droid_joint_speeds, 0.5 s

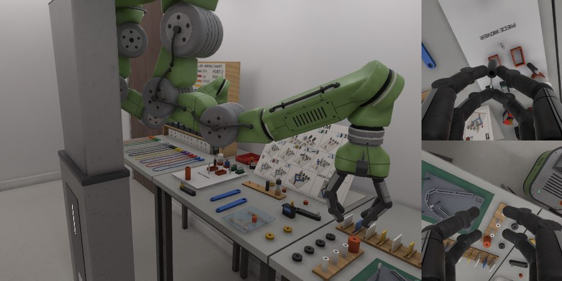R joints 66 -25 85 56 114 156 -70, 236 -549 196, 0 0 -100, -45 89 0, 30, tips 18 -23 146, 18 23 147, -18 23 147, -18 -23 147. L joints -8 -22 65 72 117 152 14, 446 140 141, 0 -1 -100, 36 93 -1, 9, tips 19 12 146, 18 -13 147, -18 -5 146, -18 6 146. Torso joints 747. Base. Camera -312 -790 480, 59 77 -25, 80 -60 2

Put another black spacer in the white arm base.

[0.00, 0.00, 0.00, 0.00, 0.00, 0.00, 0.00, 0.76, 0.000, 0.000, 0.000, 0.000, 0.000, 0.000, 0.000, 0.000, 0.000, 0.000, 0.000, 0.000, 0.09, -0.01, -0.25, 0.14, 0.23, -0.28, -0.07, 1.00, 0.000, 0.000, 0.000, 0.000, 0.000, 0.000, 0.000, 0.000, 0.000, 0.000, 0.000, 0.000, 0.000, 0.000, 0.000, 0.000]
